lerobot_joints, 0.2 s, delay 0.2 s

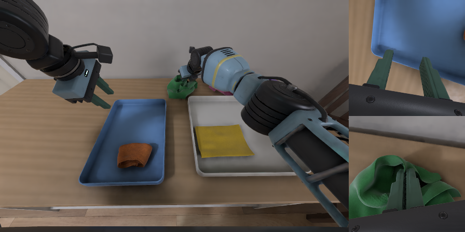R joints 122 -1 -82 25 79 -52 2, 827 -56 798, 56 25 -79, 41 -91 0, 2. L joints 152 52 -98 119 94 -80 -23, 514 207 920, 34 -10 -94, -94 -1 -34, 40. Torso joints 254. Base. Head 0 49. Camera 238 0 1151, 66 0 -75, 0 -100 0
{"right_j1.pos": 121.9, "right_j2.pos": -0.9, "right_j3.pos": -82.0, "right_j4.pos": 25.3, "right_j5.pos": 79.5, "right_j6.pos": -51.5, "right_j7.pos": 2.4, "right_grip.pos": 2, "left_j1.pos": 151.9, "left_j2.pos": 52.3, "left_j3.pos": -97.6, "left_j4.pos": 119.2, "left_j5.pos": 94.1, "left_j6.pos": -80.2, "left_j7.pos": -23.4, "left_grip.pos": 37, "t1.pos": 254.2, "forward.pos": 0.0, "left.pos": 0.0, "turn_left.pos": 0.0, "pan.pos": 0.0, "tilt.pos": 48.6}

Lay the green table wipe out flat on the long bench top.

{"right_j1.pos": 126.9, "right_j2.pos": 7.9, "right_j3.pos": -82.6, "right_j4.pos": 44.9, "right_j5.pos": 74.6, "right_j6.pos": -57.4, "right_j7.pos": 16.3, "right_grip.pos": 1, "left_j1.pos": 151.9, "left_j2.pos": 52.3, "left_j3.pos": -97.6, "left_j4.pos": 119.2, "left_j5.pos": 94.1, "left_j6.pos": -80.2, "left_j7.pos": -23.4, "left_grip.pos": 37, "t1.pos": 254.3, "forward.pos": 0.1, "left.pos": -0.2, "turn_left.pos": 0.0, "pan.pos": -0.1, "tilt.pos": 48.6}
